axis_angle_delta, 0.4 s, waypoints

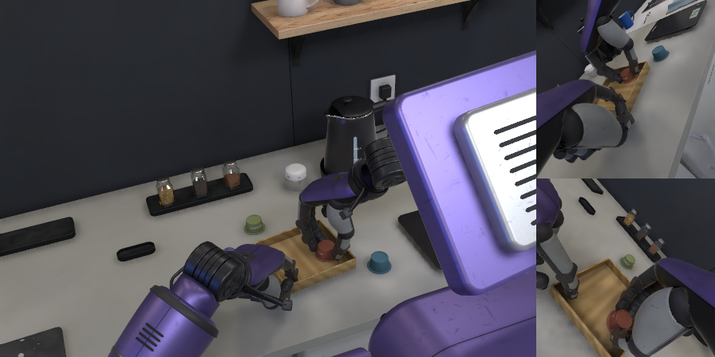R 739 57 33, 0 0 -100, 91 41 0, 35, tips 26 51 217, 41 113 219, 11 113 219, -17 71 114, -37 69 103. L 609 254 8, 7 -5 -100, -80 60 -9, 0, tips 57 -137 165, 50 -192 212, 9 -70 112, -18 -66 102, -39 -66 96. Camera -354 505 1069, 79 -23 -57, -32 -94 -7

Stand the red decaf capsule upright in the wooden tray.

right position: 0.0 0.0 1.4; gripper: 1.9; thumb: 0.1 1.1 -0.2; index: -0.1 -0.6 -0.1; middle: 0.0 -0.5 -0.2; ring: 0.0 0.1 -0.8; little: 0.1 0.2 -0.6
left position: -0.2 0.3 -0.7; rotation: 0.72 0.69 0.03 2.9; thumb: 0.0 0.0 0.0; index: -0.2 1.2 0.4; middle: 0.0 0.0 0.0; ring: 0.0 0.0 0.0; little: 0.0 0.0 0.0
